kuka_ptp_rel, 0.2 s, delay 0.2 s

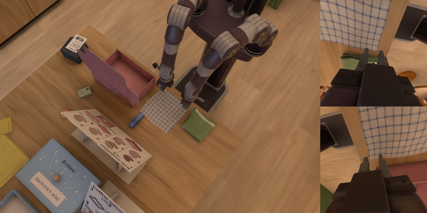R joints -17 59 3 104 0 14 -73, 433 -76 56, -1 0 -100, 100 0 -1, 30. L joints -15 47 26 90 0 16 -74, 436 88 57, 0 0 -100, -100 0 0, 30. Torso joints 809. Base. Camera 968 264 1355, -31 -20 -93, -63 78 4

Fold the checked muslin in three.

R: PTP_REL {A1 0.07, A2 2.43, A3 0.51, A4 -1.91, A5 -0.05, A6 -1.05, A7 -0.02}
L: PTP_REL {A1 -0.24, A2 2.69, A3 0.24, A4 -1.98, A5 -0.05, A6 -0.97, A7 0.29}
